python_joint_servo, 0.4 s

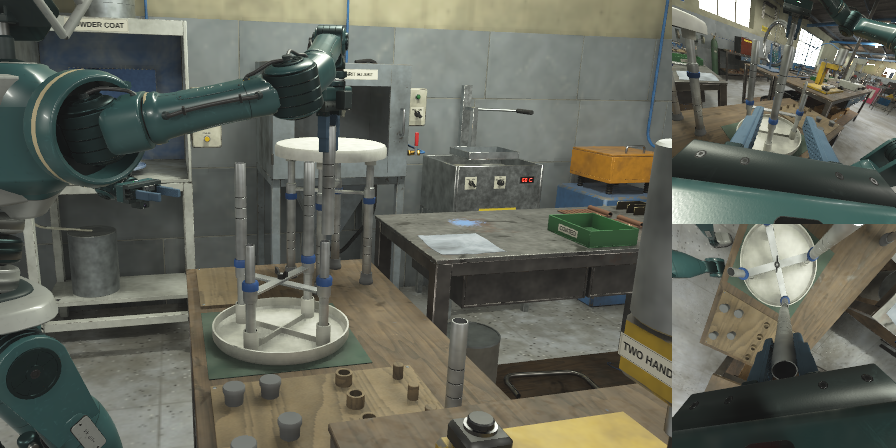R joints 108 49 -90 77 -81 106 -67, 518 -322 454, 0 0 -100, 99 12 0, 27. L joints 69 59 -102 91 12 54 -128, 458 143 292, 12 -99 0, -99 -12 0, 56. Torso joints 444. Base. Camera -476 -1082 607, 78 58 -25, 60 -80 2
right.servo_j([1.887, 0.848, -1.571, 1.349, -1.417, 1.850, -1.172])
right.gripper.move(0.027)
left.servo_j([1.212, 1.037, -1.785, 1.587, 0.212, 0.937, -2.230])
left.gripper.move(0.056)
torso.move(0.444)
base.move(0.000, 0.000, 0.000)

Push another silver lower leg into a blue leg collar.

right.servo_j([1.865, 0.842, -1.571, 1.364, -1.421, 1.826, -1.153])
right.gripper.move(0.001)
left.servo_j([1.211, 1.036, -1.785, 1.585, 0.213, 0.938, -2.232])
